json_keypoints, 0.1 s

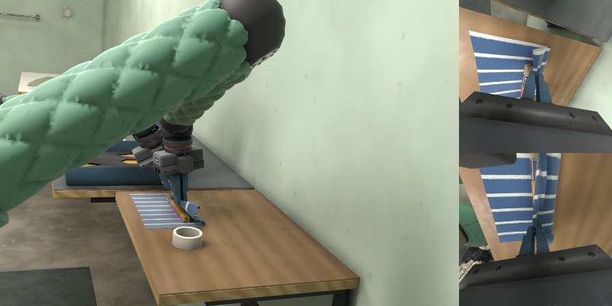R 643 269 54, 13 -1 -99, 98 13 12, 6. L 659 396 51, 45 -5 -89, 89 -8 45, 5. Camera 215 -846 476, 43 87 -24, 90 -41 11
{"right": {"points": [628.4, 270.5, 172.8, 630.6, 267.4, 52.1, 656.3, 270.8, 55.3]}, "left": {"points": [605.9, 401.8, 157.8, 670.7, 395.2, 56.2, 648.1, 397.3, 44.8]}}

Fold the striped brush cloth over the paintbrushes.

{"right": {"points": [623.7, 270.4, 162.5, 627.3, 267.1, 42.0, 652.1, 270.7, 45.3]}, "left": {"points": [596.9, 402.8, 148.4, 665.4, 396.0, 49.3, 643.4, 398.2, 37.1]}}
